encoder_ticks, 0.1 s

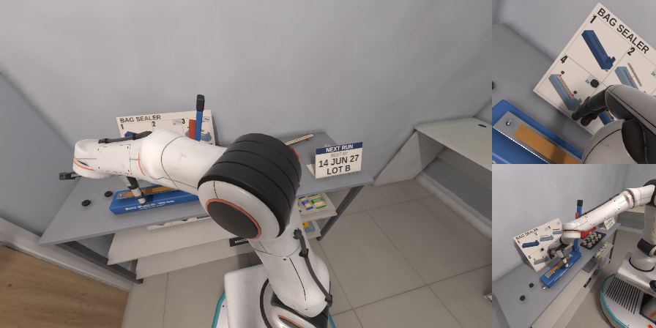R joints -53 16 95 -54 60 56, 515 448 904, 0 0 -100, 100 1 0, 131, tips 22 -9 177, 33 142 178, 9 144 178, -14 57 93, -30 55 84. Torso joints 355. Base. Camera 21 141 1426, 71 -15 -69, -20 -98 0
1447,2228,3128,1435,2729,2685,131,22,-9,177,33,142,178,9,144,178,-14,57,93,-30,55,84,355,0,0,2048

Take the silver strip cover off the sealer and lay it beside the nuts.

1446,2230,3132,1434,2724,2692,111,22,2,177,33,131,178,9,133,178,-14,57,94,-30,55,85,355,0,0,2048
